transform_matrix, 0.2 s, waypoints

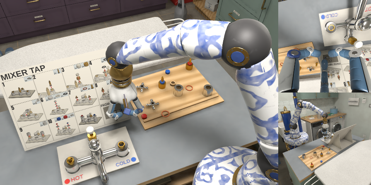R 421 301 156, 0 1 -100, 64 77 1, 23, tips 0 -19 133, 17 9 133, -17 10 133. Base. Camera -121 432 853, 64 -22 -73, -35 -94 -3
matrix: -0.771 0.637 0.000 0.421 0.637 0.771 0.007 0.301 0.004 0.005 -1.000 0.156; gripper: 0.023; thumb: 0.000 -0.019 0.133; index: 0.017 0.009 0.133; middle: -0.017 0.010 0.133
base: 0.000 0.000 0.000

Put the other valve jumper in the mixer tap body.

matrix: -0.843 0.538 0.005 0.459 0.538 0.843 0.000 0.264 -0.004 0.002 -1.000 0.143; gripper: 0.022; index: 0.016 0.009 0.133; middle: -0.017 0.010 0.132
